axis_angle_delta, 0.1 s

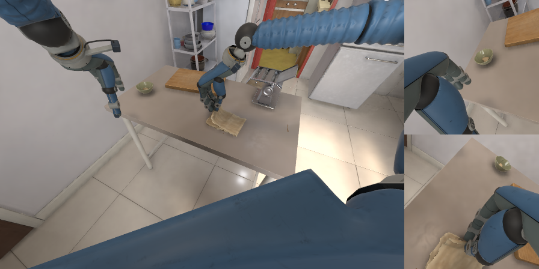R 631 -269 71, -13 -13 -98, 72 67 -18, 0, tips 27 66 196, 36 90 199, 7 86 197, -22 86 194. L 697 136 167, 0 0 -100, -100 0 0, 154, tips 26 17 196, 37 -167 198, 7 -168 200, -22 -169 194. Camera 95 -28 524, 63 -21 -75, -32 -95 0

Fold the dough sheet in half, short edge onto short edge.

right position: -1.9 -1.2 3.4; rotation: 0.73 -0.68 0.00 2.3; thumb: 0.2 1.6 -0.6; index: 0.0 -1.2 -0.4; middle: 0.0 -0.1 0.0; ring: 0.0 0.1 0.0
left position: 0.0 0.0 0.0; rotation: 0.04 -0.99 0.14 0.1
